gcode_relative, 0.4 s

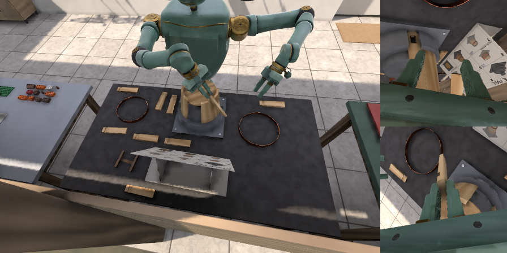R 540 130 335, 5 53 -85, 73 -60 -33, 11. L 414 366 239, 43 -44 -78, 90 21 38, 56. Base. Camera 1078 182 943, -51 -14 -85, -17 98 -6

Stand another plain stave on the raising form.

T1 G91 G1 X17.8 Y-59.3 Z-15.2 A-14.2 B-0.8 C8.3 S0.0
T2 G91 G1 X-51.2 Y55.0 Z-54.7 A7.8 B7.6 C-0.6 S55.8
